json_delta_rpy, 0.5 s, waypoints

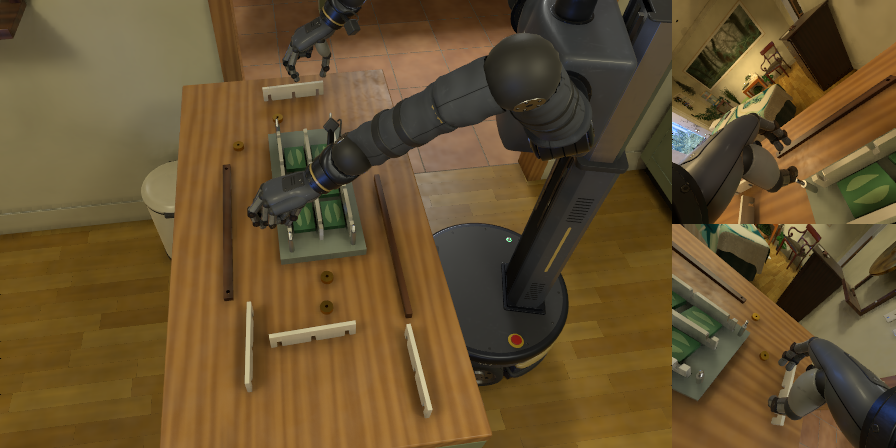R 578 -55 122, 0 0 -100, 96 28 0, 48, tips 15 15 124, 23 78 125, 6 78 126, -10 40 66, -21 39 60. L 569 388 116, 21 8 -97, -94 -27 -22, 33, tips 15 -23 124, 24 -71 126, 6 -70 125, -10 -41 65, -21 -40 59. Base. Camera 365 1006 930, 9 -61 -79, -99 -14 0

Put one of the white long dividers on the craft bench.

{"right": {"position": {"x": -0.2, "y": 0.7, "z": -0.2}, "thumb": {"thumb_x": 0.1, "thumb_y": -0.2, "thumb_z": 0.0}, "index": {"index_x": 0.4, "index_y": 0.3, "index_z": 0.0}, "middle": {"middle_x": 0.0, "middle_y": 0.1, "middle_z": 0.0}, "ring": {"ring_x": 0.0, "ring_y": 0.0, "ring_z": 0.1}, "little": {"little_x": 0.2, "little_y": 0.0, "little_z": 0.1}}, "left": {"position": {"x": 19.7, "y": -145.4, "z": -25.2}, "rotation": {"roll": -4.6, "pitch": 11.7, "yaw": -0.4}, "thumb": {"thumb_x": 0.3, "thumb_y": -0.4, "thumb_z": -0.1}, "index": {"index_x": 0.0, "index_y": -0.1, "index_z": 0.0}, "middle": {"middle_x": -0.1, "middle_y": 0.6, "middle_z": -0.1}, "ring": {"ring_x": 0.0, "ring_y": 0.5, "ring_z": 0.2}, "little": {"little_x": -0.1, "little_y": 1.0, "little_z": 0.9}}}
